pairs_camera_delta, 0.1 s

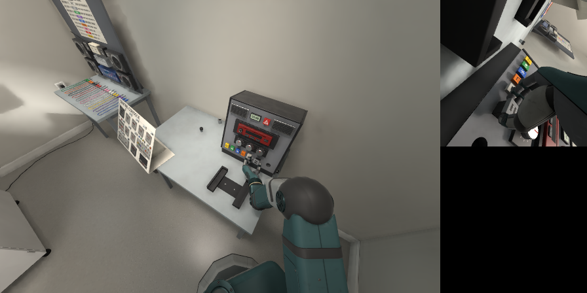R 196 88 813, 59 -51 62, -80 -46 38, 27, tips 16 25 124, 22 66 125, 5 67 125. Base. Head 70 51. Camera 786, 0 -63 -78

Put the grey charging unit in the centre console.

position x=+2 y=-1 z=+3 rotation rx=+2.0 ry=+1.2 rz=-1.0 grip=-15 thumb thumb_x=+1 thumb_y=+20 thumb_z=-6 index index_x=-1 index_y=-14 index_z=-4 middle middle_x=+0 middle_y=-6 middle_z=-2 | base forward=+0 left=+0 turn_left=+0.0
